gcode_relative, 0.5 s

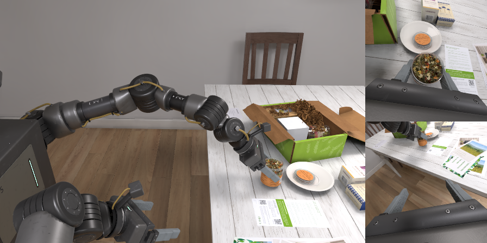R 510 -73 122, 62 54 -57, 66 -75 0, 96. L 843 201 52, 73 -6 -68, -8 -100 0, 62. Camera 588 -562 665, -4 87 -50, 100 4 -1

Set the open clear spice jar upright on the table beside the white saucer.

T2 G91 G1 X-0.3 Y0.2 Z-4.4 A0.0 B0.0 C0.0 S52.1
